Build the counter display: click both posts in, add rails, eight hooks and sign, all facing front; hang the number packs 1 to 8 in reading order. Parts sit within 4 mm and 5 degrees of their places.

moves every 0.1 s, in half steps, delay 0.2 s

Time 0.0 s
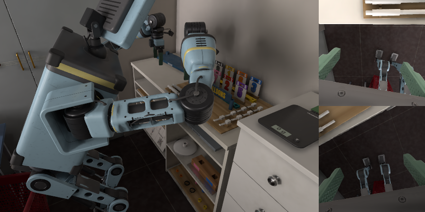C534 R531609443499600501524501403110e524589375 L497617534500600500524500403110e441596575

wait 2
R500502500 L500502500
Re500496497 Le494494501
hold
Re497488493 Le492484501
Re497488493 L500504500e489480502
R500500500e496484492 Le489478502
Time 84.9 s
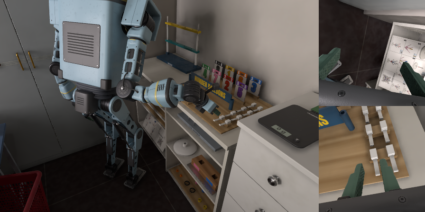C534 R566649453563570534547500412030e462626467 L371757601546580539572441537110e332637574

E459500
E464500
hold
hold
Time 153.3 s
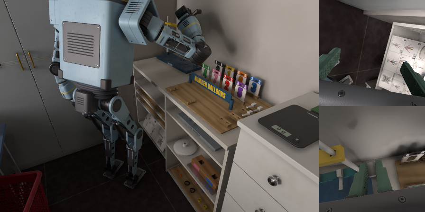C534 R566601605560572536551501414015e552602520 L370757601546580539572441537110e332637574

R448472588e475484605
R450476590500498500500e477470595
R451478591e472468590
R455478592e463470587
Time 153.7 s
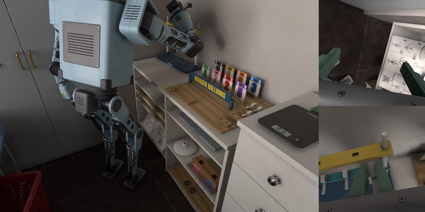C534 R555595625559572536552500414015e547601545 L371757601546580539572441537110e332637574

R457482594e455472583
R456484596501498498500e451468578
R458486597e447466575
R460486597e444464570
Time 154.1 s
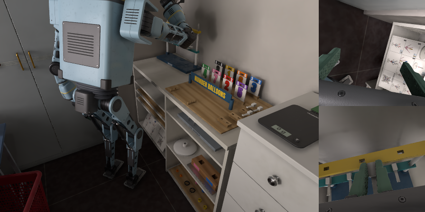C534 R545590645559572536552500414015e539594565 L370757601546580539572441537110e332637574

R461490595502498501500e442462565
R461490595
R464494592
R469498581
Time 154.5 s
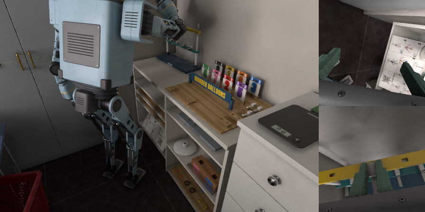C534 R535587669559572536552500415015e523583584 L371757601546580539572441537110e332637574

R474500568502498499500
R480506553
R486512538
R492518521
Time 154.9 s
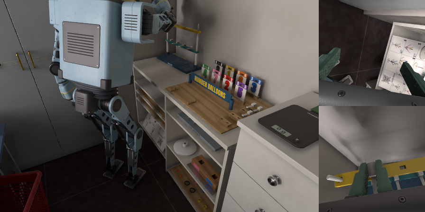C534 R529587685559572537553500415015e509574593 L370757601546580539572441537110e332637574

R498522508
hold
hold
R500500500
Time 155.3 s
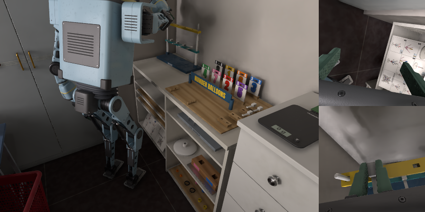C534 R528591687559572537553501415015e506574594 L371757601546580539572441537110e332637574

hold
R498502499498500501500
R498502499
R498504499498500501500
R498506499
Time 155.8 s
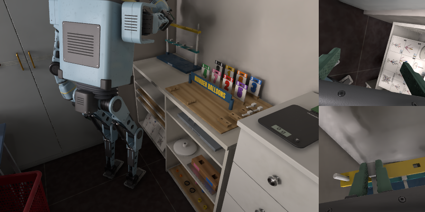C534 R528591687559572537553500415015e506574595 L371757601546580539572441537110e332637574

R498504499
R500506500
R500506500
R498504499
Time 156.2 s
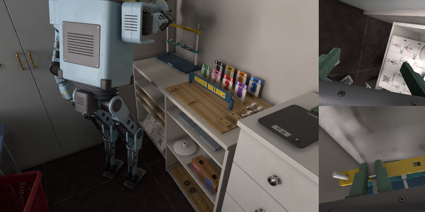C534 R527592687558573536553500415015e506574595 L371757601546580539572441537110e332637574

hold
R499502498
R499504498
R500508500
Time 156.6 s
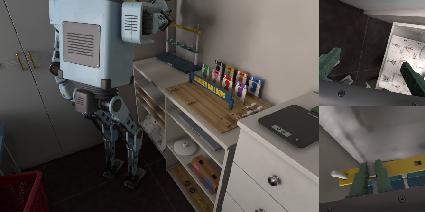C534 R527592687558573536553500415015e506574594 L371757601546580539572441537110e332637574

R501510502
R501512502
R500512500
R500508500
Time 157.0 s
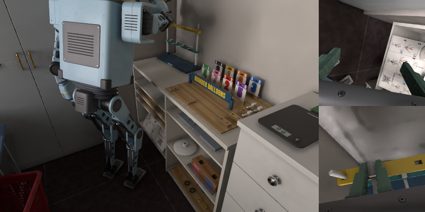C534 R527594687558573536553500415015e506575594 L370757601546580539572441537110e332637574

R500504500
hold
hold
R500504500499500502515
hold
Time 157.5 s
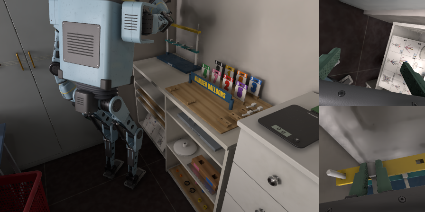C534 R527595687559572536553500415015e506576594 L370757601546580539572441537110e332637574

hold
hold
R498498499
R491490494
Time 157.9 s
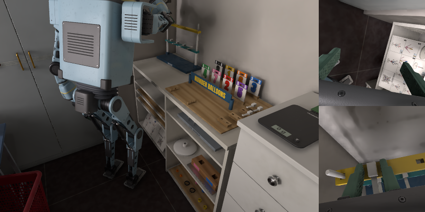C534 R527596687558573536553500415030e506576594 L371757601546580539572441537110e332637574

R484480490
R483476487
R486478482
R499490471500502500500
